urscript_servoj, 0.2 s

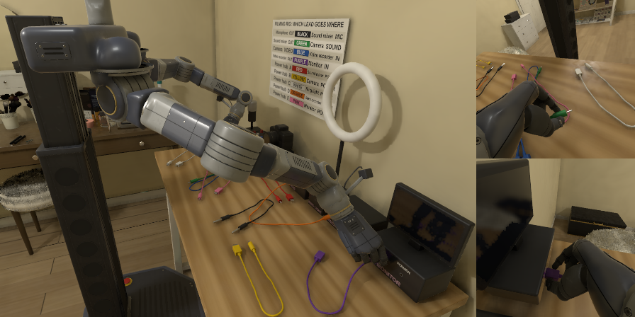R joints 50 77 -115 62 -143 61 -34, 616 -481 46, 49 -4 -87, -7 -100 0, 10, tips 16 29 124, 16 64 125, 7 45 62, -10 43 56, -22 42 51. L joints 44 81 -113 62 120 -97 -109, 397 292 68, -26 22 -94, 64 77 0, 0, tips 16 -36 124, 16 -58 125, 6 -45 62, -10 -42 56, -22 -42 51. Torso joints 580. Base. Camera 131 -900 567, 27 87 -43, 96 -29 0
servoj([0.8702, 1.3472, -2.0131, 1.0824, -2.4983, 1.0684, -0.5898]) # right
rq_move(227) # right
set_thumb([0.016, 0.029, 0.124]) # right
set_index([0.016, 0.064, 0.125]) # right
set_middle([0.007, 0.045, 0.062]) # right
set_ring([-0.010, 0.043, 0.056]) # right
set_little([-0.022, 0.042, 0.051]) # right
servoj([0.7759, 1.4173, -1.9647, 1.0839, 2.1017, -1.6933, -1.8950]) # left
rq_move(254) # left
set_thumb([0.016, -0.036, 0.124]) # left
set_index([0.016, -0.058, 0.125]) # left
set_middle([0.006, -0.045, 0.062]) # left
set_ring([-0.010, -0.042, 0.056]) # left
set_little([-0.022, -0.042, 0.051]) # left
set_torso([0.580])
set_base([0.000, 0.000, 0.0000])

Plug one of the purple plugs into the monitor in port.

rq_move(209) # right
set_thumb([0.015, 0.024, 0.125]) # right
set_index([0.015, 0.068, 0.126]) # right
set_middle([0.007, 0.043, 0.069]) # right
set_ring([-0.010, 0.041, 0.060]) # right
set_little([-0.021, 0.040, 0.056]) # right
rq_move(255) # left
set_thumb([0.019, -0.058, 0.115]) # left
set_index([0.020, -0.037, 0.116]) # left
set_ring([-0.010, -0.043, 0.056]) # left
set_little([-0.021, -0.042, 0.052]) # left
set_base([0.000, 0.000, 0.0006])
